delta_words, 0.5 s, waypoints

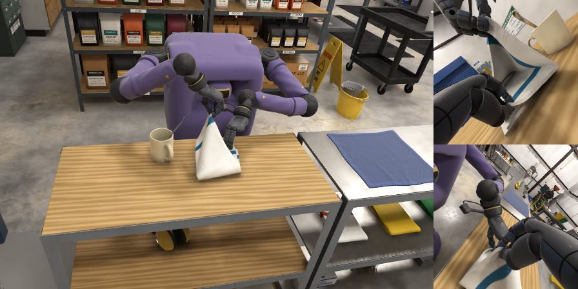R 30 584 996, 0 100 0, 100 0 6, 0, tips 18 37 103, 26 47 106, 7 47 106. L 105 713 986, -11 91 -41, 25 42 87, 0, tips 18 -37 102, 26 -49 104, 7 -49 104. Camera 1743, 5 59 81, 100 -8 0

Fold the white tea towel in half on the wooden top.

R right 0 tipaway 0t504528483i500478486m500488494 L right 1 away 2 tipaway 0t504472484i500522488m500513496
